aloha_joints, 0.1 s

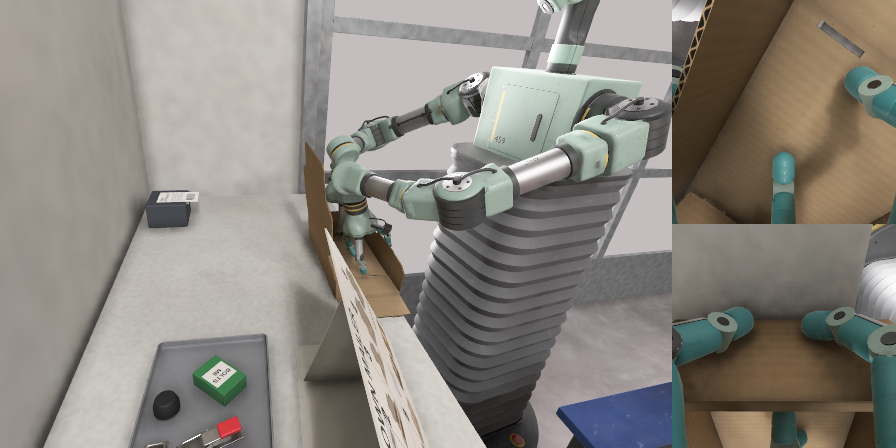R joints 43 49 -57 108 -158 115 49, 433 -281 27, 0 0 -100, -79 61 0, 40, tips 0 -32 145, 21 10 145, -26 15 145. L joints 65 -6 -86 65 -138 114 87, 418 -92 25, -29 4 -95, 56 82 -14, 87, tips 0 53 147, 49 -28 146, -39 -23 146. Torso joints 465. Base. Camera 861 666 549, -37 -82 -44, -92 37 8
[1.131, -0.101, -1.500, 1.126, -2.405, 1.988, 1.521, 0.61, 0.000, 0.053, 0.147, 0.049, -0.028, 0.146, -0.039, -0.023, 0.146, 0.747, 0.849, -0.989, 1.888, -2.754, 2.008, 0.853, 0.28, 0.000, -0.032, 0.145, 0.021, 0.010, 0.145, -0.026, 0.015, 0.145, 0.465, 0.000, 0.000, 0.000]

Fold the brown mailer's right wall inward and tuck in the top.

[1.117, -0.101, -1.495, 1.099, -2.392, 1.977, 1.497, 0.62, 0.000, 0.053, 0.147, 0.047, -0.027, 0.146, -0.043, -0.025, 0.147, 0.764, 0.858, -1.019, 1.881, -2.728, 1.975, 0.872, 0.16, 0.000, -0.028, 0.145, 0.015, 0.009, 0.144, -0.020, 0.012, 0.144, 0.464, 0.000, 0.000, 0.000]
